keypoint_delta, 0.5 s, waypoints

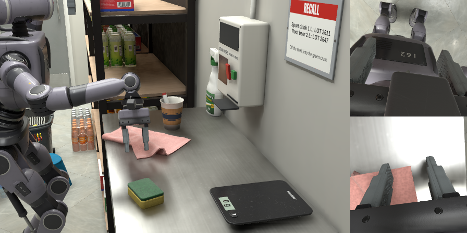R -126 523 1161, 9 91 -40, -97 -1 -24, 50. L -432 147 1727, 0 100 0, 21 0 -98, 94. Camera 562, 0 34 94, 100 1 0

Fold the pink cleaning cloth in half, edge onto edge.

R504511505481499494523499504 L500500500
